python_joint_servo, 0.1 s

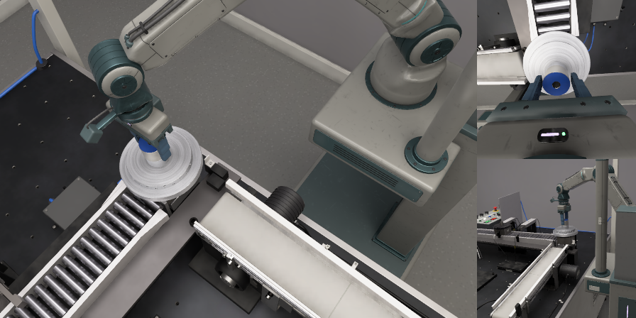R joints -53 39 11 76 -6 68 -26, 358 512 317, -4 -3 -100, 100 -1 -4, 57. Torso joints 531. Camera -67 751 1054, 32 -37 -87, -79 -61 -3
arm.servo_j([-0.920, 0.687, 0.189, 1.325, -0.103, 1.184, -0.452])
arm.gripper.move(0.057)
torso.move(0.531)

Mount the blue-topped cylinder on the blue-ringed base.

arm.servo_j([-0.920, 0.688, 0.189, 1.328, -0.103, 1.181, -0.451])
arm.gripper.move(0.078)
